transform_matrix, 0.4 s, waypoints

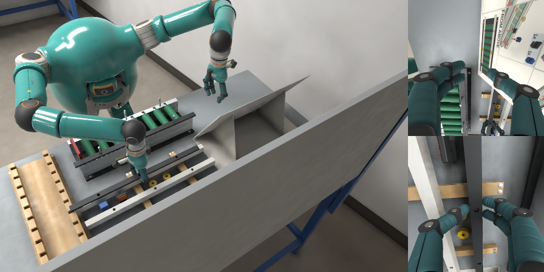R 578 -65 51, -6 -1 -100, -100 -2 6, 20, tips 0 -19 145, 12 18 146, -12 18 146. L 486 307 184, -1 0 -100, 100 0 -1, 35, tips 0 27 145, 12 -25 147, -12 -26 147. Base. Camera 1206 -263 984, -53 39 -75, 55 84 5
right matrix: 0.016 -0.998 -0.056 0.578 -1.000 -0.015 -0.006 -0.065 0.005 0.056 -0.998 0.051; gripper: 0.020; thumb: 0.000 -0.019 0.145; index: 0.012 0.018 0.146; middle: -0.012 0.018 0.146
left matrix: 0.003 1.000 -0.007 0.486 1.000 -0.003 0.002 0.307 0.002 -0.007 -1.000 0.184; gripper: 0.035; thumb: 0.000 0.027 0.145; index: 0.012 -0.025 0.147; middle: -0.012 -0.026 0.147
base: 0.000 0.000 0.000

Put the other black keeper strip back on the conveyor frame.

right matrix: 0.015 -0.998 -0.056 0.578 -1.000 -0.015 -0.006 -0.065 0.005 0.056 -0.998 0.051; gripper: 0.000; thumb: 0.000 0.013 0.128; index: 0.012 -0.007 0.135; middle: -0.012 -0.008 0.135
left matrix: 0.001 1.000 -0.003 0.486 1.000 -0.001 0.002 0.307 0.002 -0.003 -1.000 0.184; middle: -0.012 -0.026 0.146
